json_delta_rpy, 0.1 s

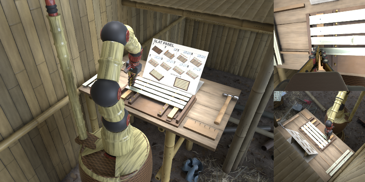R 460 202 865, 9 18 -98, -1 -98 -18, 2. Base. Camera -522 -485 1713, 66 44 -61, 54 -84 -2

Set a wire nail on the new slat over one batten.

{"arm": {"position": {"x": -0.2, "y": -0.6, "z": -0.6}, "rotation": {"roll": 1.5, "pitch": -0.1, "yaw": 0.0}, "grip": 0.00}}
